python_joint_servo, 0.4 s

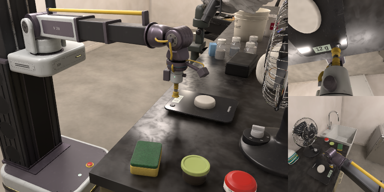R joints 16 95 142 162 0 -95 -16, 801 -219 52, 0 0 -100, 0 -100 0, 40. Torso joints 580. Camera 1052 -1007 446, -38 82 -43, 91 42 1
arm.servo_j([0.284, 1.653, 0.142, 0.162, 0.002, -1.652, -0.284])
arm.gripper.move(0.040)
torso.move(0.580)

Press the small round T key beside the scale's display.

arm.servo_j([0.285, 1.645, 0.142, 0.162, 0.000, -1.645, -0.284])
